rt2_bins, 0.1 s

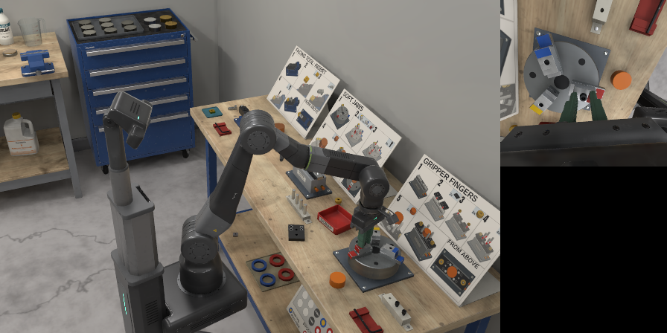R 472 -317 1020, 0 0 -100, -99 -17 0, 21. Base. Camera -543 -1204 2168, 46 69 -56, 84 -54 1

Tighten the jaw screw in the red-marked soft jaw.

0 128 128 128 128 128 167 207 128 128 128
